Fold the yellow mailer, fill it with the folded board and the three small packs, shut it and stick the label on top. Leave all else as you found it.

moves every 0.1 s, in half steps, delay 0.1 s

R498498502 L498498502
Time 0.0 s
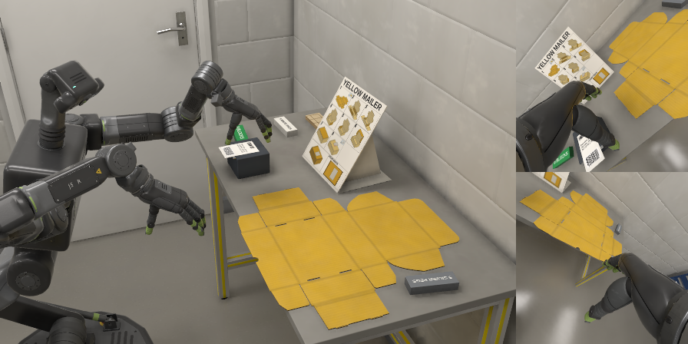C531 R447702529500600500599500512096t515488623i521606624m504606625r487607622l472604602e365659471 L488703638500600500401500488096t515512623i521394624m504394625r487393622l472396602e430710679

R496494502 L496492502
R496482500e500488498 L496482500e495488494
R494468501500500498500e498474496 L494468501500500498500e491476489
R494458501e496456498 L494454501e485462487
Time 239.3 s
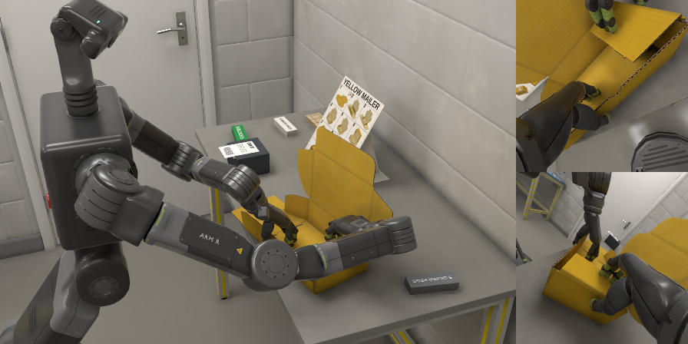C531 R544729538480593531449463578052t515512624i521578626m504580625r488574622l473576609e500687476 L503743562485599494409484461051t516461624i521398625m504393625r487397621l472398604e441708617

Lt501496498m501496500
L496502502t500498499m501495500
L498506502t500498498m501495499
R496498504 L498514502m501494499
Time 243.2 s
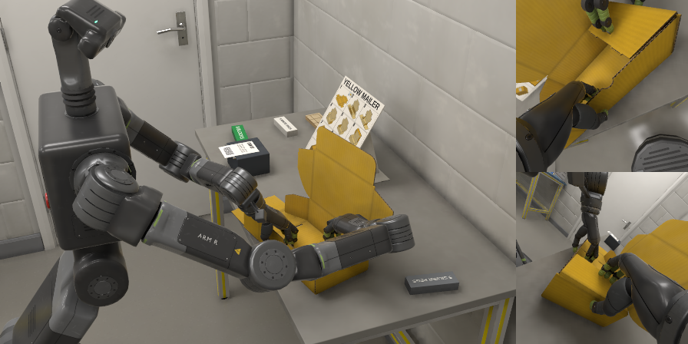C531 R543728539481593531449464578056t513508624i521577626m504580625r488574622l473576609e499688476 L502744561487599495409486462044t517452621i521396625m503390622r487397621l472398604e440709617

hold
hold
hold
hold
L501520506
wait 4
Lt498511504i500499500m500500501
R499500506 Lt497519506
Lt496524506
Lt498508502i500499500m500498500
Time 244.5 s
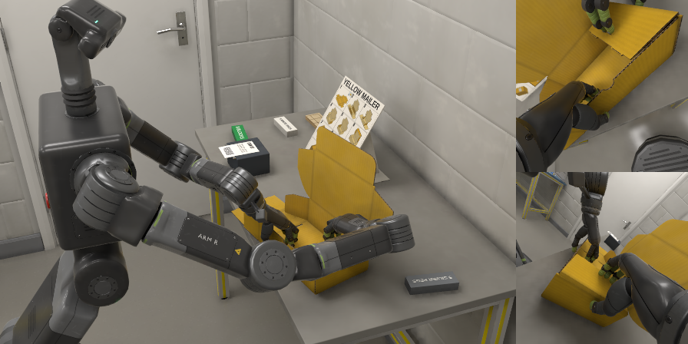C531 R543728539481593531449463578056t513508624i521577626m504580625r488574622l473576609e499688476 L503744562488599495409487461052t516462625i520397625m503392622r487397621l472398604e440709617

Lt501493498
Lt502488497m500498500
Lt501491497m500499500
Lt501496499
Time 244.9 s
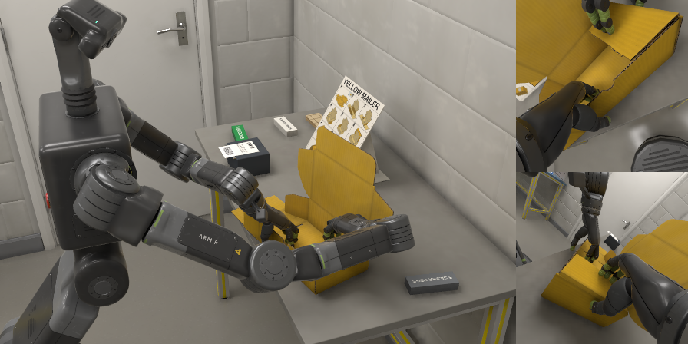C531 R543728539481593531449463578056t513508624i521577626m504580625r488574622l473576609e499688476 L503744561488599494409486461054t516465625i520398625m502393621r487397621l472398604e440709617

Lm500499500
Lt500499500i500499500
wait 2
Lm501500500
L497522506m501500500
Lm500501500
L495524507m499500500
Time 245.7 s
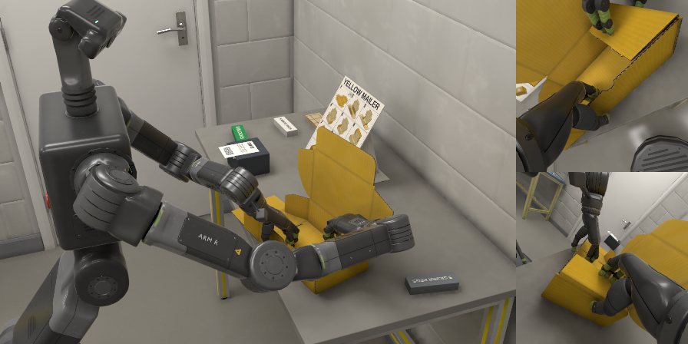C531 R543728539481593531449464578056t513508624i521577626m504580625r488574622l473576609e499688476 L503744561488599494409487462050t516461624i519398625m503393621r487397621l472398604e440709617

hold
hold
hold
R499500506498500500500
R497502508
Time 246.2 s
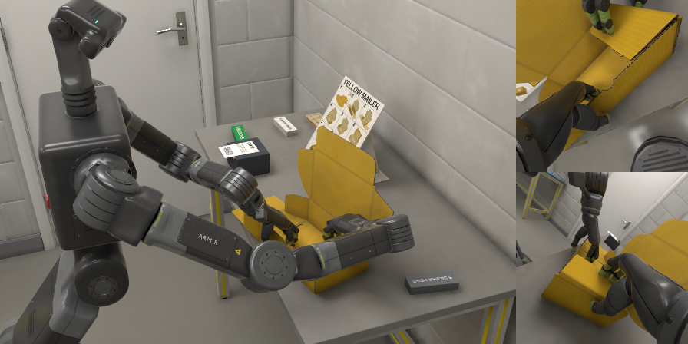C531 R543728539481593531449464578056t513508624i521577626m504580625r488574622l473576609e499688476 L503745561489599494408487462050t516461624i519398625m502393621r487397621l472398604e440709617

R497504508496500498500
R499504506496500498500
R499506506494500497500
R499506506494500497500
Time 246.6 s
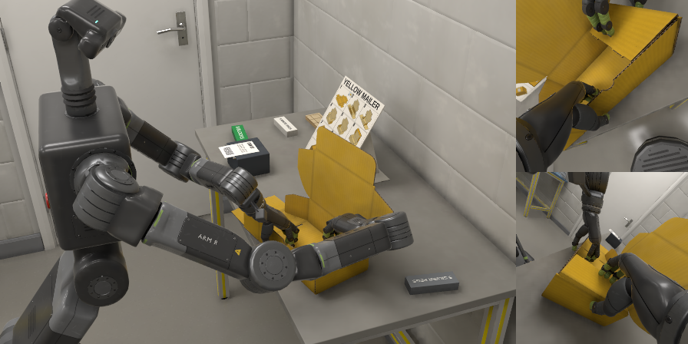C531 R543729539482594528449467579056t513508624i521577626m504580625r488574622l473576609e499688476 L503745561489599494408487462050t516461624i519398625m502393621r487397621l472398604e440709617

R497508506492500497500
R497510506492500497500
R497510506492500497500
R499508506494500497500
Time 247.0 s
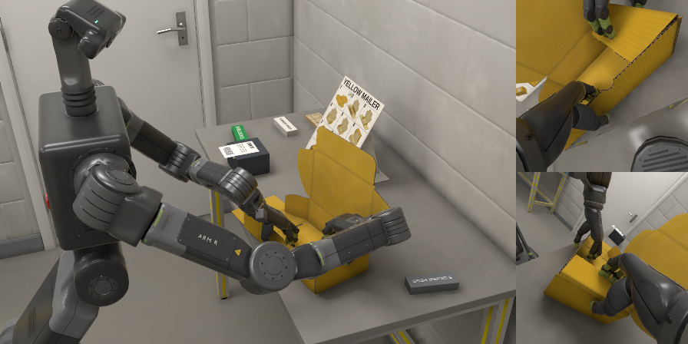C531 R542730539485596523448473581056t513508624i521577626m504580625r488574622l473576609e499688475 L503745561489599494408487462051t516461624i519398625m502393621r487397621l472398604e440709617

R499510506494500497500
R499510506494498497500
R499510506494498497500
R499508508494500497500
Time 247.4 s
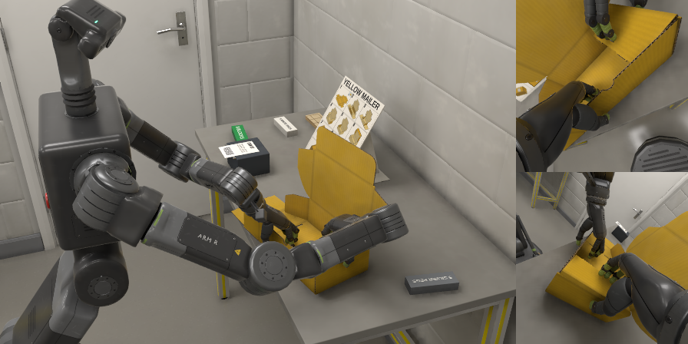C531 R542731540488598519447478582055t514508624i521577626m504580625r488574622l473576609e499688475 L503745561489599494408487462051t516461624i519397625m502393621r487397621l472398604e440709617

R499508506492500497500
R499508506492500497500
R499510506494500497500
R499510506494500497500
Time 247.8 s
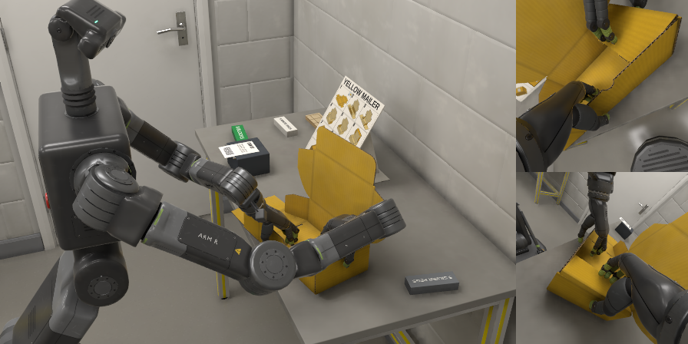C531 R542732540491599513446484583055t514508624i521577626m504580625r488574622l473576609e499688475 L503745561489599494408487462051t516461624i519397625m502393621r487397621l472398604e440709617

R499510506494500497500
R499508506494500497500
R499510506494500497500
R499510506494500497500
